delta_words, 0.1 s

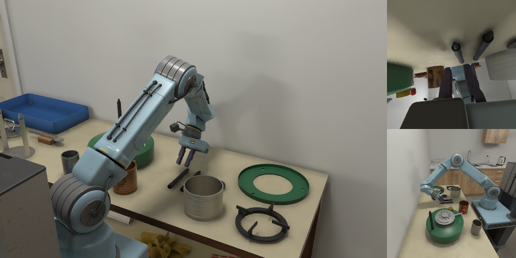R -37 621 1121, -36 72 -59, 85 0 -52, 22. Camera 668, 0 41 91, 100 -1 0

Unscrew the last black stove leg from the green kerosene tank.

R left 19 up 38 away 16 tipaway 4 cw 17 tipright 3
